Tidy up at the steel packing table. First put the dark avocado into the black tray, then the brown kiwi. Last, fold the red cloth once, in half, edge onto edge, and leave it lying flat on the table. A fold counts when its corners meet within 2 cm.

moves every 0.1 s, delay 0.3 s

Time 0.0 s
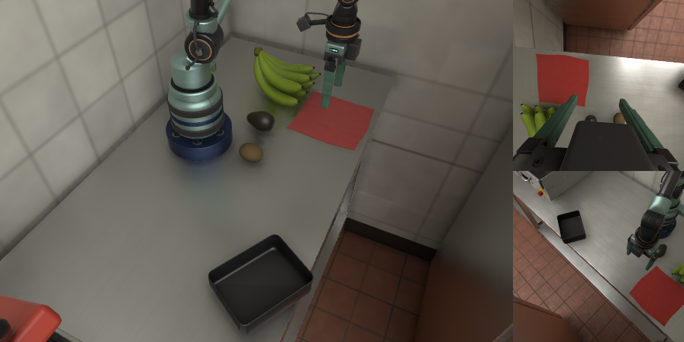C547 R545644442501600500456500410080

hold
R494505504500500501500
R485512510500500503500
R475520517501500506500
R467527523501500509500
R462530526500499511500
R461531526499499513500
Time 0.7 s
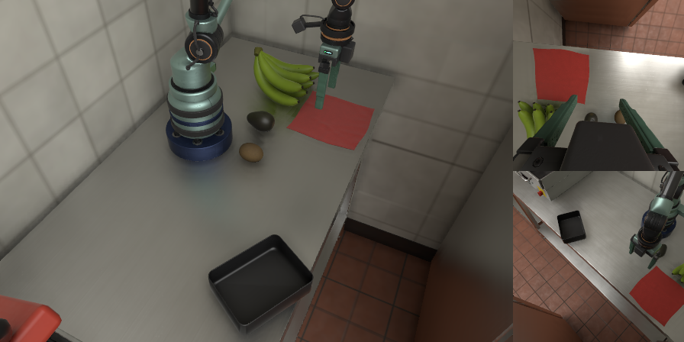C547 R539649446496600501456499410080

R462530524498500512500
R462530523497500511500
R469525518496500508500
R477518512497500505500
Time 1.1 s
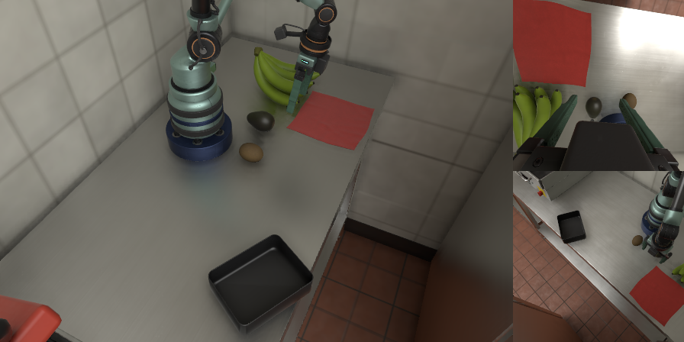C547 R522663459479598499457490410080

R487510506498500503500
R495505501
R499501499
R500500499
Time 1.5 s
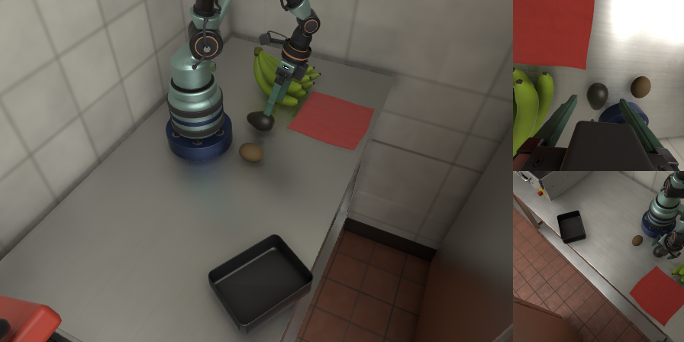C547 R512671466470595494459482411080

hold
hold
R500502500
R496512500
R491522500
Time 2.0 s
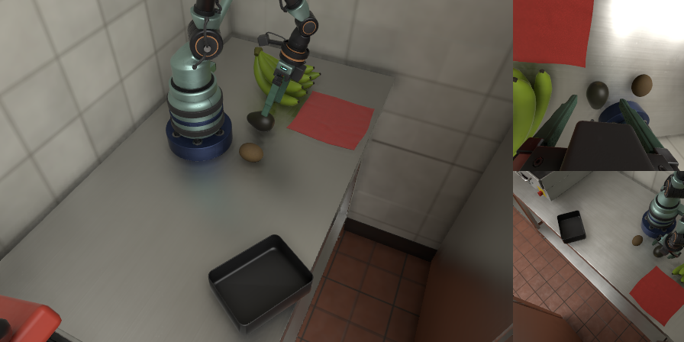C547 R511671466470595494459482411080

R490526499500500499500
R491525498
R493521498500500500500
R494517499
